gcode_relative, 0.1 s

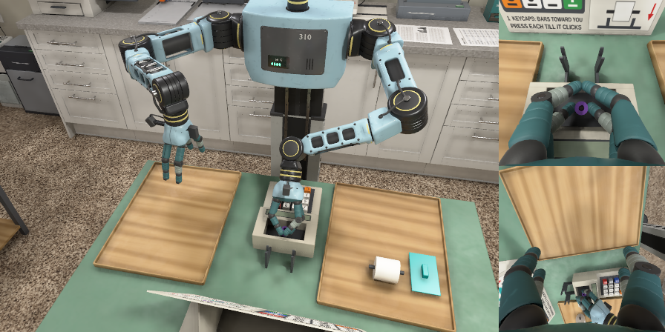R 497 -226 236, 0 0 -100, -99 13 0, 112, tips 19 -66 131, 19 66 131, -19 66 131, -19 -66 131. L 539 54 73, 67 2 -75, 2 -100 0, 0, tips 19 7 131, 19 -7 130, -19 -16 131, -19 15 131. Base. Camera 1225 159 909, -73 -20 -66, -24 97 -4

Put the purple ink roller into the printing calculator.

T2 G91 G1 X0.4 Y0.1 Z-0.6
T2 M100 (thumb) 0.0 -2.7 -1.1
T2 M100 (index) 0.0 5.4 -2.2
T2 M100 (middle) 0.0 4.1 -1.8
T2 M100 (ring) 0.0 -4.8 -1.9
